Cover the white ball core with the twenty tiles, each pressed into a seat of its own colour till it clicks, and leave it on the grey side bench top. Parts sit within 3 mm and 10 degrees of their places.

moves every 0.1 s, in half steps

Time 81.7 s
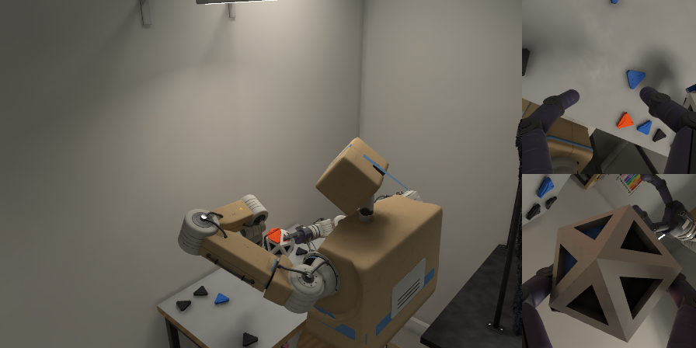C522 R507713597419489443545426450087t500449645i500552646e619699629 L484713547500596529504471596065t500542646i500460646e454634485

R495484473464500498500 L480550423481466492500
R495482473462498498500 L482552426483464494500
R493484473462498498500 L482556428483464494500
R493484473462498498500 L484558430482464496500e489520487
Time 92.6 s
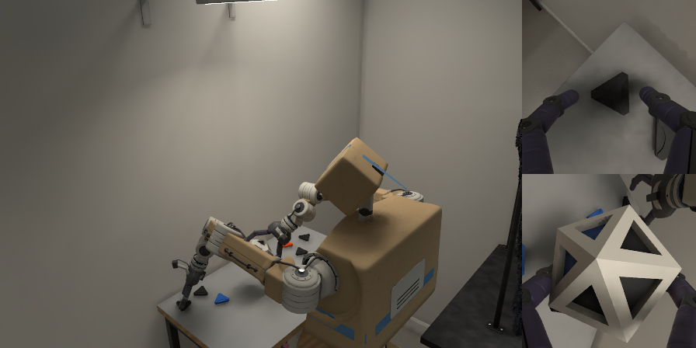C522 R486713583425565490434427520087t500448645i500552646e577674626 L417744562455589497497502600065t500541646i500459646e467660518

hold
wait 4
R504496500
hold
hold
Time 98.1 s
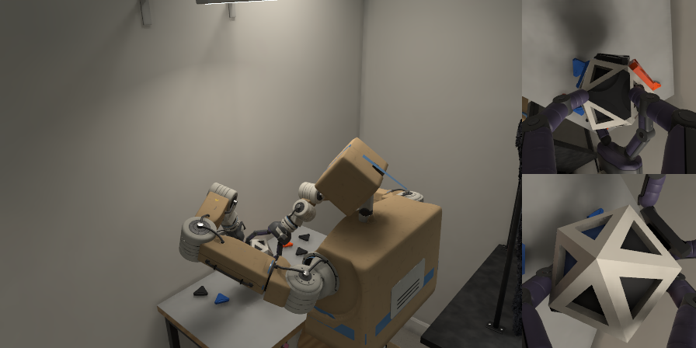C522 R486714583425565490434427520086t500448645i500552646e577674626 L475702573522589541466468588043t500529646i500470646e452641491

L511508505
L511506505
L511506505
hold
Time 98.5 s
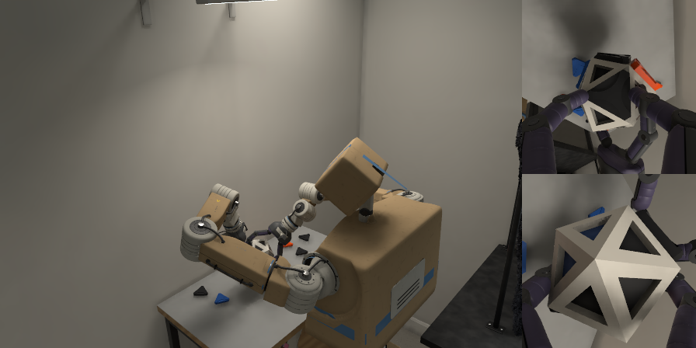C522 R486714583425566491434428520086t500448645i500551646e578674626 L477703574522589540466468588043t500529646i500470646e453642492

hold
L502496498
L498490496
L498492496
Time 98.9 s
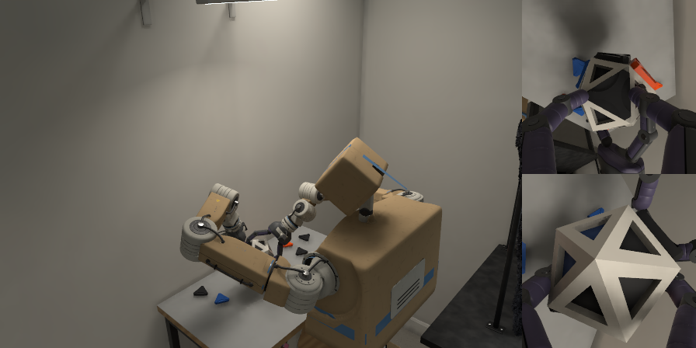C522 R486714583425565490434427520086t500447645i500551646e578674626 L476703573522589540466468588043t500529646i500470646e453642492

hold
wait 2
L506500501
L508502503
L510504505
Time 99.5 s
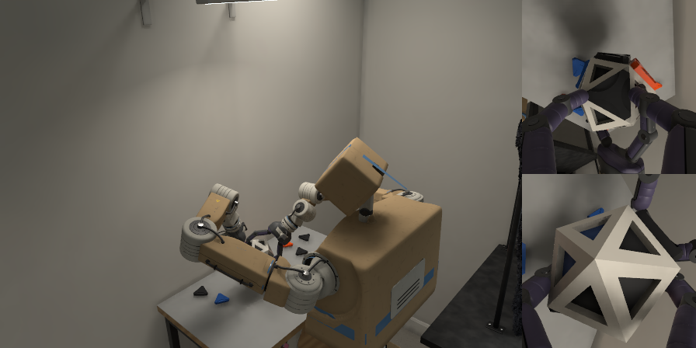C522 R486714583425566491434428520087t500447645i500551646e577674626 L476703574522589540466468588043t500529646i500470646e453642492

L511506507
hold
hold
L502496498
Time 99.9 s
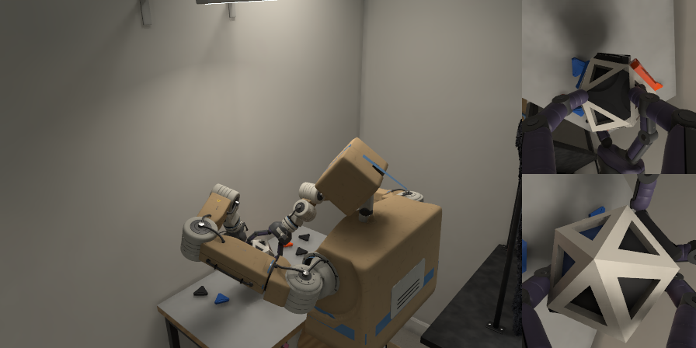C522 R486714583425566491434428520087t500447645i500550646e578675626 L477704574522589540466469588043t500529646i500470646e453642492

L497490494
hold
L500494496
hold
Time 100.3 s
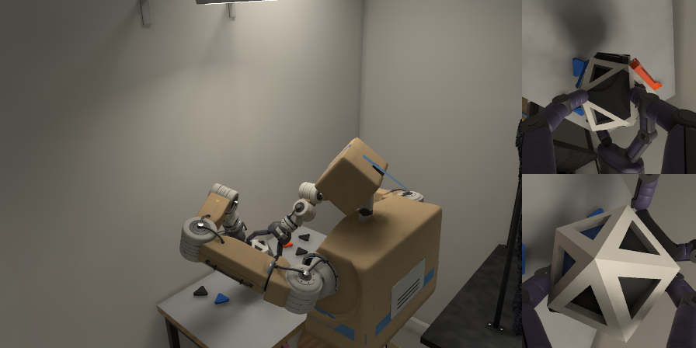C522 R486714583425565490434427520087t500447645i500550646e577674626 L476703573522589540466468588043t500529646i500470646e453642491

hold
Lt500494499i500511498
L500496498t500498500i500504500
Lt500501500i500499500
L500496498t500503500i500497500
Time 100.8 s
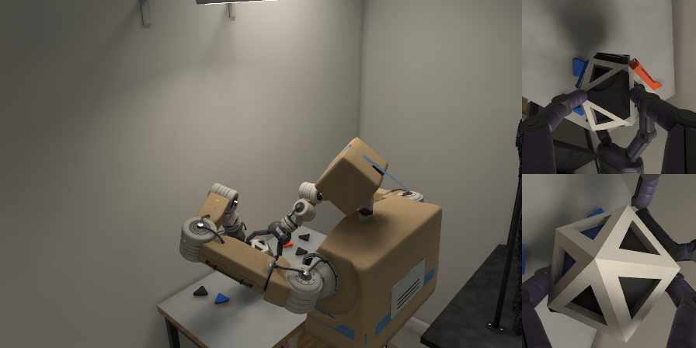C522 R486713583425565490434427520087t500447645i500550646e577674626 L476702573522589541466468588045t500530646i500469647e452642491

L498492496t500505500i500495500
L495488493t500507500i500494500
L490486495500500498500i500497500
L490486499500500496500
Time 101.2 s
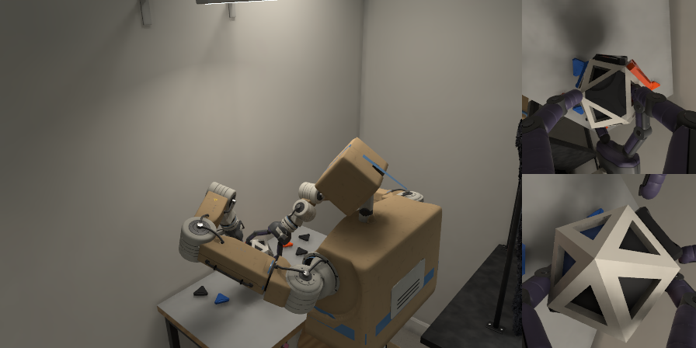C522 R486714583425565490434427520087t500447645i500550646e577674626 L474700573523588541465468588057t500537646i500463646e452641490

L494490499
hold
L502496498
hold
Lt500494500i500506500
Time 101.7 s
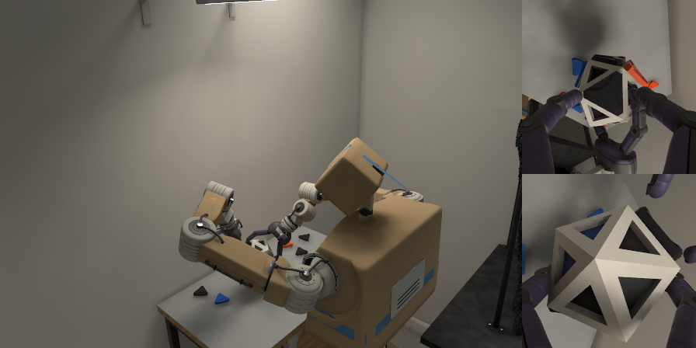C522 R486714583425565490434427520087t500447645i500550646e577674626 L473700573523588541465469588057t500537646i500463646e452641490

Lt500488500i500512500
Lt500488500i500512500
Lt500488500i500512500
Lt500488500i500512500
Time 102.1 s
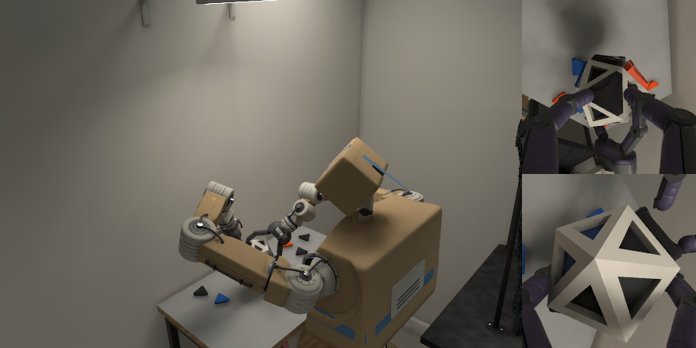C522 R486714583425565490434427520087t500447645i500550646e577674626 L473700573523588541465468588032t500524646i500476647e452641490

Lt500498499i500503499
Lt500495498i500509497
Lt500499500i500501500
Lt500495499i500506499
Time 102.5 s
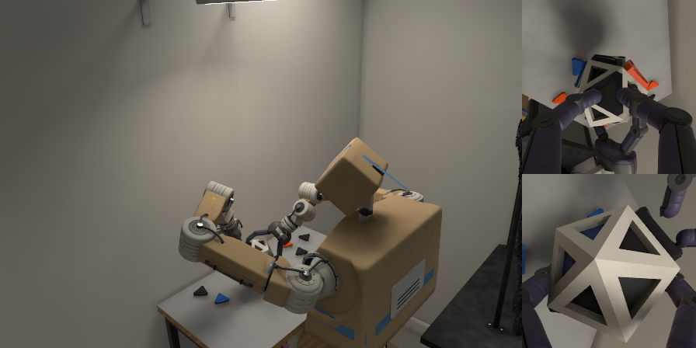C522 R486714583425565490434427520087t500447645i500550646e577674626 L473700573523588541465468588017t500517645i500484645e452641490

Lt500494499i500508498
Lt500499501i500501501
Lt500500501i500500501
Lt500503501i500496502
L506502501t500501501i500498501
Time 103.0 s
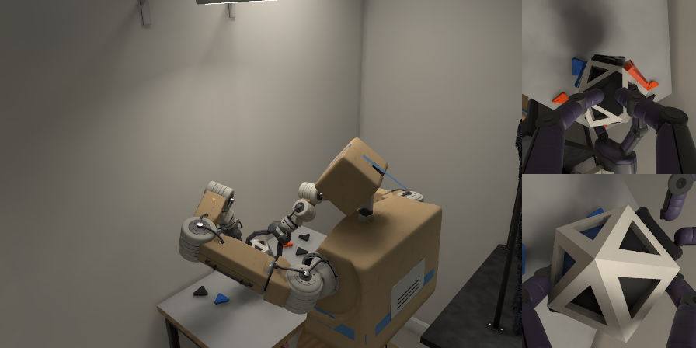C522 R486714583425565490434427520087t500447645i500550646e577674626 L473700573523588541465468588013t500515646i500486646e452641490

L508506503
L510506505
L510504505
L510504503
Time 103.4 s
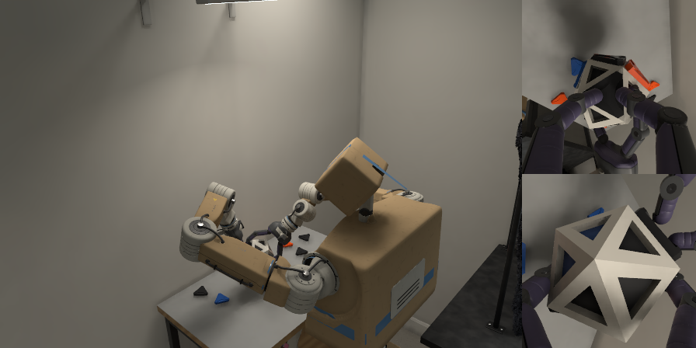C522 R486714583425566491434428520087t500447645i500550646e577674626 L474701574523588541465469588014t500515646i500485646e453642491

L510504503
Rt500531499i500452489
L506500501
L502496498i500499501
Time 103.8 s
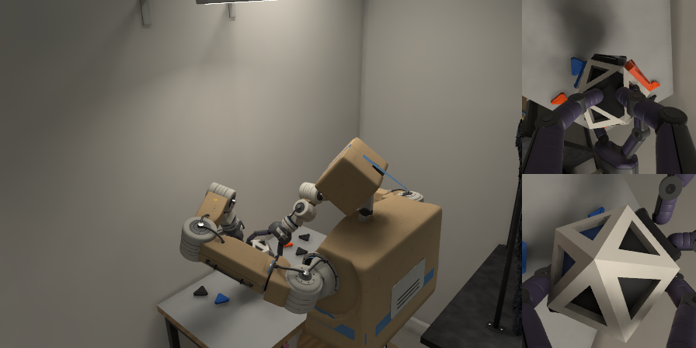C522 R486714583425566491434428520087t500447645i500550646e578675626 L475702574523588541465469588013t500516647i500486646e453642491

L498492496t500499499
L498492496
Li500499501
hold
L502498498
Lt500507501i500493501
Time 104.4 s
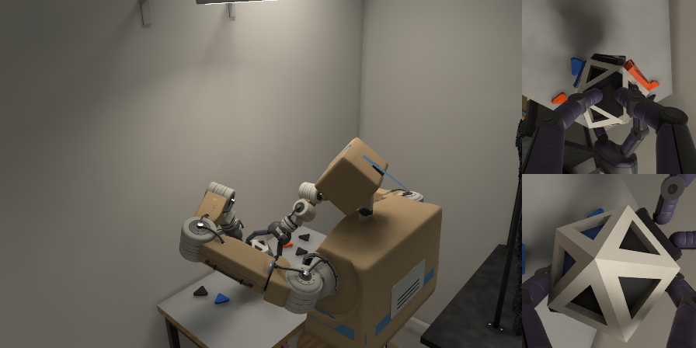C522 R486714583425565490434427520087t500447645i500550646e577674626 L474701574523588541465468588013t500514646i500485647e452642491

L500496496t500519500i500479500
L497492494t500525500i500466498
L483486488502502502500t500519500i500474498
L468484484504504504500i500490499
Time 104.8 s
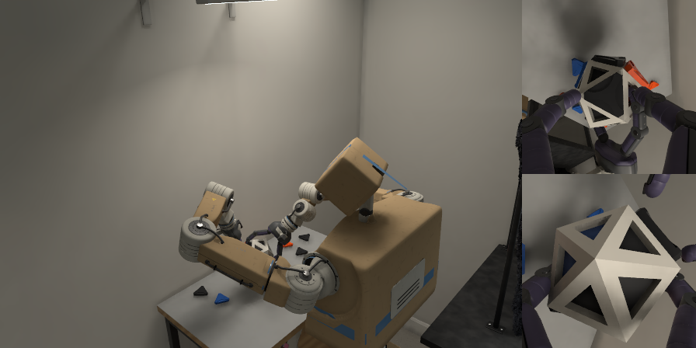C522 R486713583425565490434427520087t500447645i500551646e577674626 L472700572523588541466468588064t500538646i500457646e452641489

L457490485507512513500i500501500
L457502491510520521500
R504496500494500503500 L458512497511524525500
R504498502485502506500 L460520500509524527500
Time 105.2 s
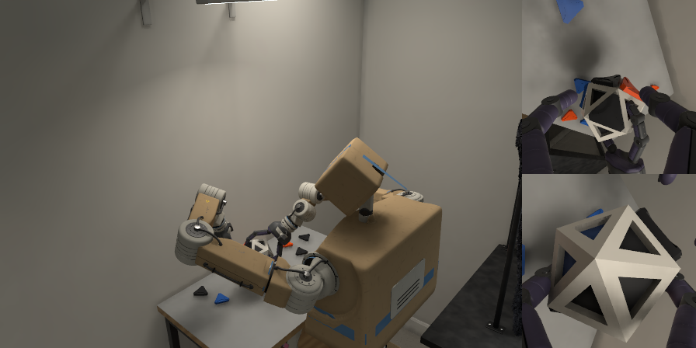C522 R486713583425565489435427521087t500447645i500551646e578675626 L463700571517588544481459589067t500541646i500458646e451641485

R504498504475504509500 L461524504509526527500i500501500
R504498504468506513500 L463526506509526527500e498502498
R506498505466506512500 L467526506509524527500e498504500
R506498505466504512500 L469526507507524529500
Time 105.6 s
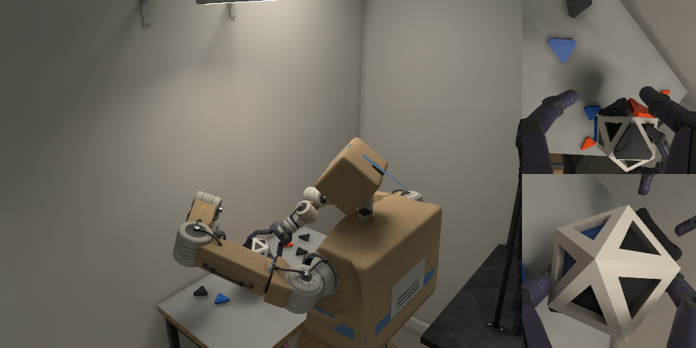C522 R486714584420556480441429539087t500447645i500551646e586684629 L454706572509588547507453588066t500541646i500458646e450641484

R504498504467504510500 L469530507507524529500
R504500504465504510500 L469534507507524529500
R504498504465502510500 L471532507505524527500
R504500504465500510500e532532498 L473532507505524527500
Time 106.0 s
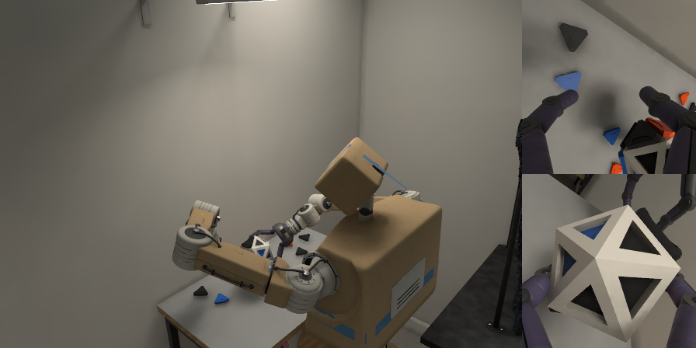C522 R486714584416546471446437555086t500447645i500551646e595692629 L448712573501587549529453583066t500541646i500459646e449644485

R504498504465500508500 L473534509503524528500
R504500504465500508500 L473534509503522528500
R503498506465500508500 L473534509503522530500
R504500504465498506500 L473538507503524530500
